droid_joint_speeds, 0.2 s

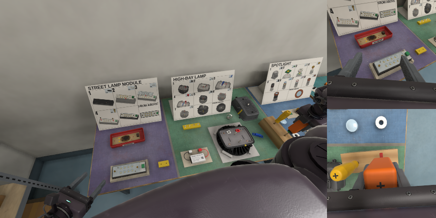R joints 73 85 -130 39 -39 27 161, 188 -837 186, -3 -23 -97, -99 12 0, 42. L joints -1 86 -74 127 29 1 -138, 320 194 211, 65 -57 -50, -66 -75 0, 77. Torso joints 937. Base. Head -22 53. Camera 120 -27 817, 56 -23 -80, -37 -93 0

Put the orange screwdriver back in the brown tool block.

[-0.19, -0.04, -0.02, 0.06, 0.24, 0.02, 0.23, 0.71, -0.02, 0.02, -0.01, -0.02, 0.03, 0.05, 0.01, 0.30, 0.001, 0.001, -0.004, 0.00, 0.00, 0.00]
